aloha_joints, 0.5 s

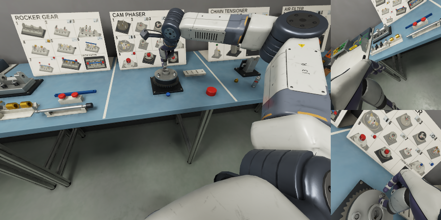R joints 122 53 -117 91 78 -68 58, 640 -341 83, -1 -1 -100, 95 -31 0, 7, tips 15 31 124, 15 63 125, 6 44 71, -10 41 63, -22 40 56. L joints 89 92 -50 123 92 -91 32, 400 400 164, 0 0 -100, -100 0 0, 96, tips 15 12 123, 21 -106 124, 4 -106 125, -13 -107 122, -28 -104 102. Torso joints 491. Base. Head -31 46. Camera 119 -41 384, 60 -35 -72, -51 -86 0
[1.555, 1.609, -0.874, 2.149, 1.611, -1.587, 0.551, 1.00, 0.015, 0.012, 0.123, 0.021, -0.106, 0.124, 0.004, -0.106, 0.125, -0.013, -0.107, 0.122, -0.028, -0.104, 0.102, 2.127, 0.919, -2.047, 1.597, 1.355, -1.179, 1.019, 0.08, 0.015, 0.031, 0.124, 0.015, 0.063, 0.125, 0.006, 0.044, 0.071, -0.010, 0.041, 0.063, -0.022, 0.040, 0.056, 0.491, 0.000, 0.000, 0.000, -0.532, 0.801]

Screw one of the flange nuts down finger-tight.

[1.553, 1.610, -0.876, 2.151, 1.609, -1.585, 0.551, 1.00, 0.015, 0.012, 0.123, 0.021, -0.106, 0.124, 0.004, -0.106, 0.125, -0.013, -0.107, 0.122, -0.028, -0.104, 0.102, 1.898, 1.003, -1.754, 1.355, 1.897, -1.080, -0.298, 0.09, 0.015, 0.030, 0.125, 0.015, 0.062, 0.125, 0.006, 0.044, 0.074, -0.010, 0.041, 0.066, -0.022, 0.040, 0.058, 0.492, 0.000, 0.000, 0.000, -0.532, 0.801]
